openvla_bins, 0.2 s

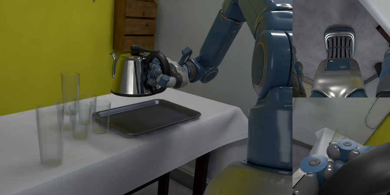R 19 -60 866, -76 14 -63, -56 -64 53, 0, tips 0 8 94, 17 -7 102, -18 -8 103. L -240 -92 363, -5 96 28, 0 -28 96, 115, tips 0 72 116, 15 -71 117, -15 -71 117. Camera 387, 5 -96 -28

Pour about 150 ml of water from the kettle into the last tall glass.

138 137 100 129 105 121 0 128 128 128 128 128 128 128 128 128 128 128 128 128 128 128 255 128 128 128 128 128 128 128 128 128
